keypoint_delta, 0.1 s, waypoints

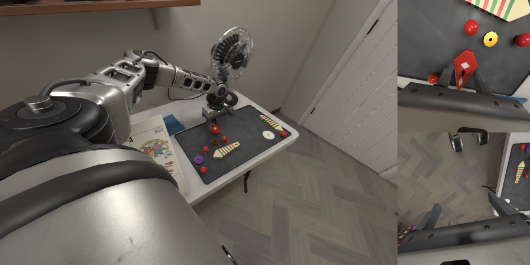R 338 131 56, 0 100 0, -66 0 75, 110. L 73 485 515, 0 100 0, -86 0 -52, 46. Base. Head 49 46. Camera 1269, 0 72 70, 100 0 0

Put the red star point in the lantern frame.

R500500500 L492481501508500505492500494 B499500500 E500500
